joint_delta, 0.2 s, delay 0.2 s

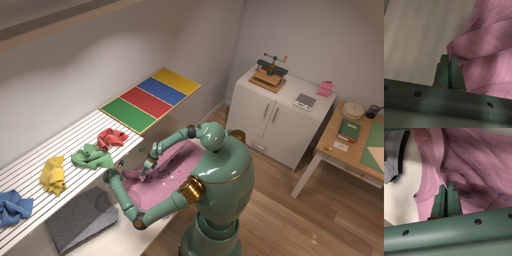R joints 89 -8 -79 83 86 -84 92, 483 217 880, 20 49 -85, 39 -83 -39, 3. L joints 47 44 -12 96 108 -105 -35, 591 306 864, 36 -51 -79, -93 -12 -34, 3. Torso joints 210. Base. Camera -282 897 2302, 38 -60 -70, -80 -60 8

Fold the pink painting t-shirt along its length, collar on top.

R510489510457473525374499 L536470463407477485464502 B500500500
